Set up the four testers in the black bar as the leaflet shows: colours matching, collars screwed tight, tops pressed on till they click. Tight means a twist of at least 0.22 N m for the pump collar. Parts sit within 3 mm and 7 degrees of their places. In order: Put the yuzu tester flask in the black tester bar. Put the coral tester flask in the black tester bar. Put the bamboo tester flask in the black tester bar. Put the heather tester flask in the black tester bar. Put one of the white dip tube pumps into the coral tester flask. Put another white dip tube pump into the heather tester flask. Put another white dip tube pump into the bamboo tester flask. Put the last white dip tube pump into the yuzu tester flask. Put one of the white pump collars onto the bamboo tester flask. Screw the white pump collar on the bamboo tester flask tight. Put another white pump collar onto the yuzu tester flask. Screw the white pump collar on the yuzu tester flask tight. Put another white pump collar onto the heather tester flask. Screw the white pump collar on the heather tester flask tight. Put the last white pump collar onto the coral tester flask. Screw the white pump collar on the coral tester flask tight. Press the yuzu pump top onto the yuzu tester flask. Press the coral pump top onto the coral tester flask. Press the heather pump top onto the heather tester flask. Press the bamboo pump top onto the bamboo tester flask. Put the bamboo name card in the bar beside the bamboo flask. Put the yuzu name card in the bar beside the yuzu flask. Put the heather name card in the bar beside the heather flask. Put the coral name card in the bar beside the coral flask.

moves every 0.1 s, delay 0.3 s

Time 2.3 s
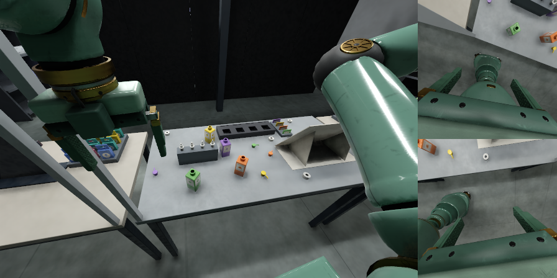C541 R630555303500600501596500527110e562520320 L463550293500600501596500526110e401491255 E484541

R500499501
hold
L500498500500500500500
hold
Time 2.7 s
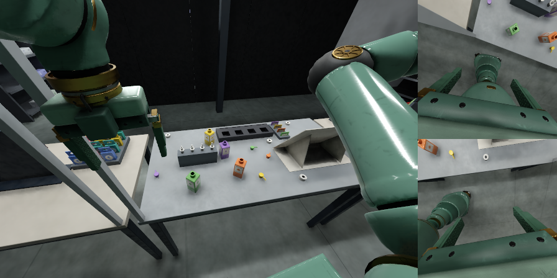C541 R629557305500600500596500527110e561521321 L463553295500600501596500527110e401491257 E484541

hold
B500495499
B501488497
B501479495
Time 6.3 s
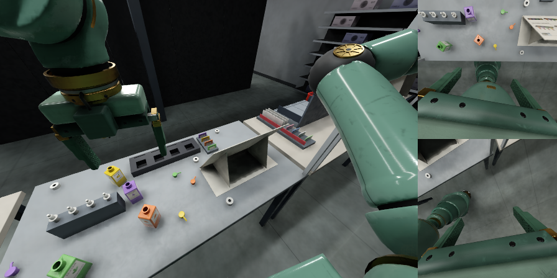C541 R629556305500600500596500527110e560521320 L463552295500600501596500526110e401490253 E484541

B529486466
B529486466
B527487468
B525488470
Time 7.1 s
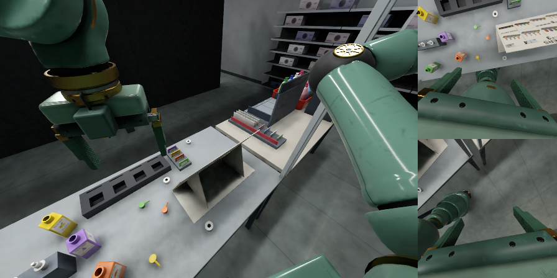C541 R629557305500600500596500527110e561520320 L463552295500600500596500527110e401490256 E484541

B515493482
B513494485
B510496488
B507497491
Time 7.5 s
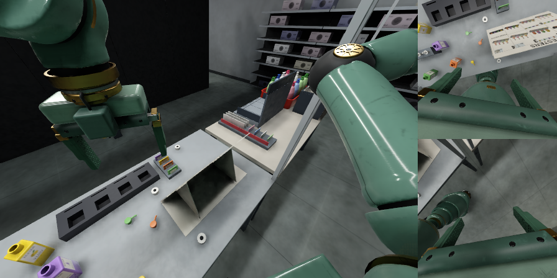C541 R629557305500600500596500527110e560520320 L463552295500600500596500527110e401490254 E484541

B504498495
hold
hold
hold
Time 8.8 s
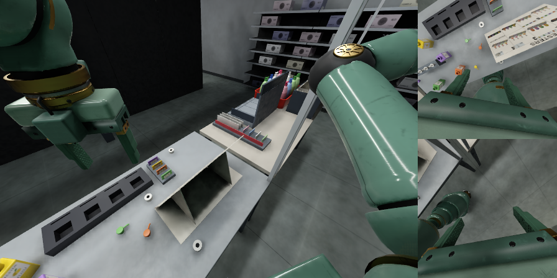C541 R629557305500600500596500527110e561520321 L452552292500600501599500510075e391495251 E484541

L442502484500539501500
L443501485500539501500
L445501485499538501500e486520465
L446501486499539501500e491512464
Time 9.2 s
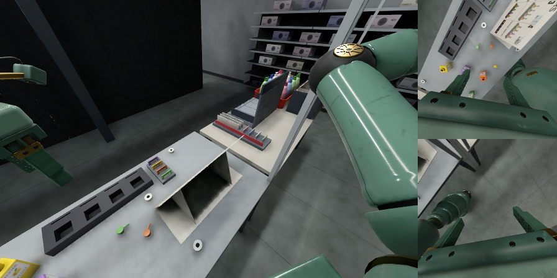C541 R629557305500600500596500527110e561520321 L429553287501600501594499467075e374510236 E484541

L447501486500538501500e494510465
L444501485500539501500e496510467
L444501485500539501500e497512472
L443501485500539501500e498513477
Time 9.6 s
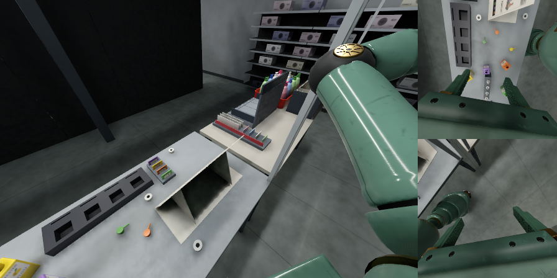C541 R629556305500600500596500527110e562520321 L405554281501600500561499421075e367520220 E484541

L441501485500538501500e498515482
L442501485500535501500e499513485
L446502486500530501500e499512491
L455505488500524501500e499512494
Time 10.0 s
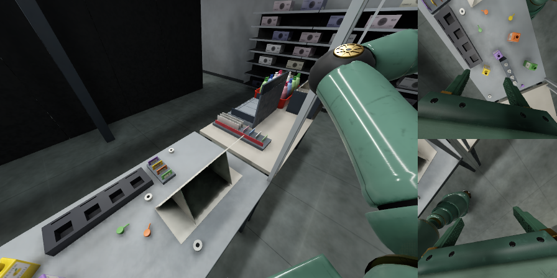C541 R629557305500600500596500527110e561521321 L381554275501600500507500400075e365526207 E484541

L464509490500519501500e498512497
L477515494500514501500
L488519496500510501500
L496513499500506501500
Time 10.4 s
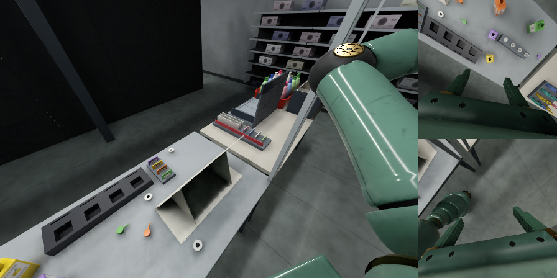C541 R629556305500600500596500527110e561520321 L358555269501600500460500409075e364531203 E484541

hold
hold
hold
hold
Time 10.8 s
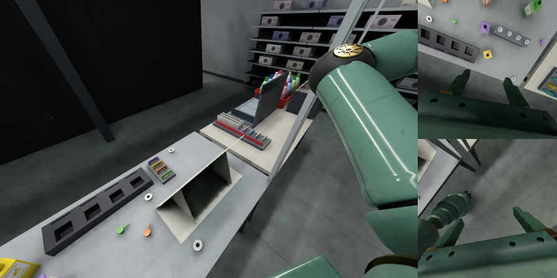C541 R629557305500600500596500527110e561521321 L349562267501600500442500419075e364536202 E484541

hold
E508501
E530504
E562509
E595514
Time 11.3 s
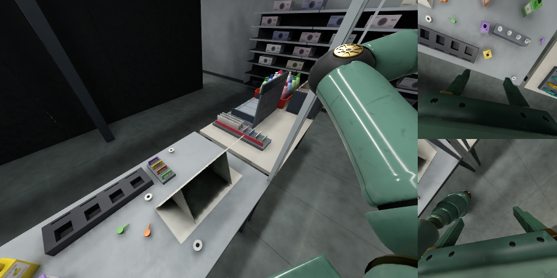C541 R629557304500600500596500527110e562521321 L349562267500600500442500419075e364536202 E484541

E622518
E636520
E634520
E618518
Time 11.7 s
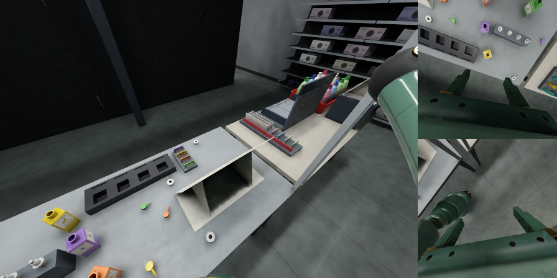C543 R645556267500600500600500499110e584520301 L365562307500600500422500438075e362535240 E500543

E589513
E552508
hold
hold
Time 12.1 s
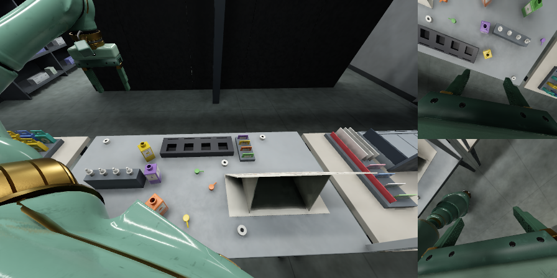C548 R643554185500600500584500446110e609518246 L427560367500600500401500489075e388533312 E532548

hold
hold
hold
hold
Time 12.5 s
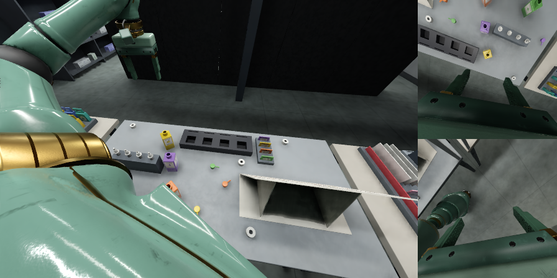C549 R636554167500600500577500436110e610518232 L445560375500600500400500501075e400533326 E539549

L499511500501498500500
L499523500501496500500
L498534500500494500500
L498541501500492500500
L498547501500489500500
L498550500500487500500
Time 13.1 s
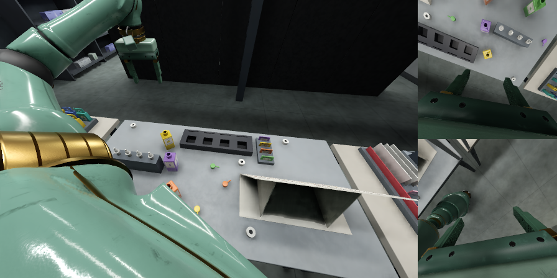C549 R636554167500600500577500436110e610518232 L445564376500600500400500498075e398535325 E539549

L498551500501487499500
L499551500501487499500
L499550500501487500500
L499550500501487500500
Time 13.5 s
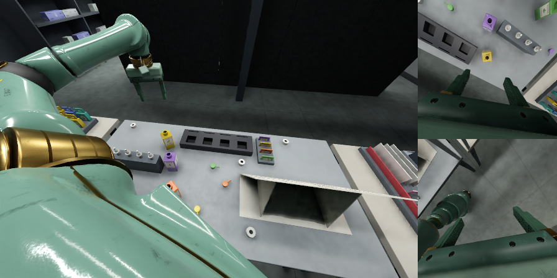C549 R636554167500600500577500436110e610518232 L444584376499600500401499483075e396540323 E539549

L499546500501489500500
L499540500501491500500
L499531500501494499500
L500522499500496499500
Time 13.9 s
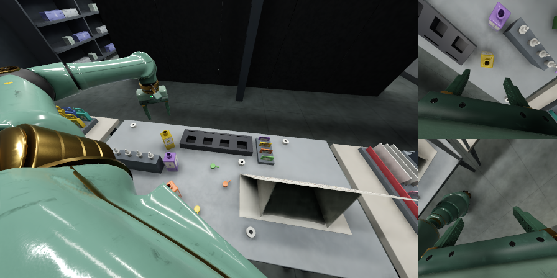C549 R636554167500600500577500436110e610518232 L444607376500600500407500464075e396542323 E539549

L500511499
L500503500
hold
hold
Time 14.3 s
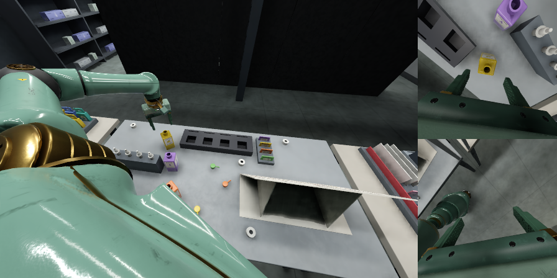C549 R636554167500600500577500436110e610518232 L444621376500600500411500455075e398541325 E539549

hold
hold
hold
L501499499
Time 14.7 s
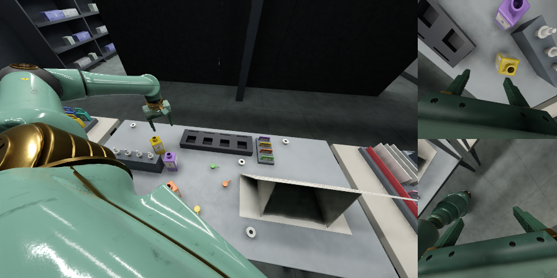C549 R636554167500600500577500436110e610518232 L444622376500600500411500455075e399541325 E539549

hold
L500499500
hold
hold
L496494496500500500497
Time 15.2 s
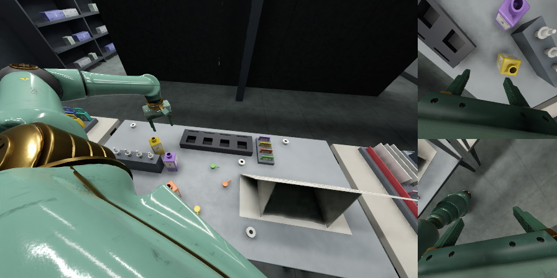C549 R636554167500600500577500436110e610518232 L444622376500600500411500455075e398541325 E539549

L492489492500499500500
L486494487
L481503482500498500500e482506481
L478512479500498501500
L479519480500498501500
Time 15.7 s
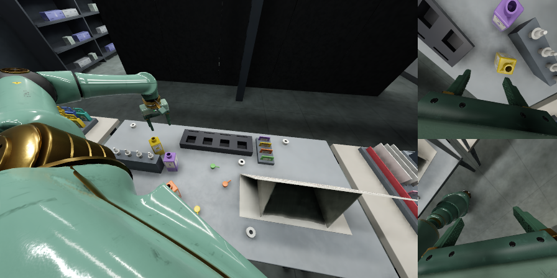C549 R636554167500600500577500436110e610518232 L441619374500600500411500454072e396542323 E539549

L486525487500498500500
L492529493500498500500e502496505
L497528498500498500500e508494512
L499527499500498500500e509496513
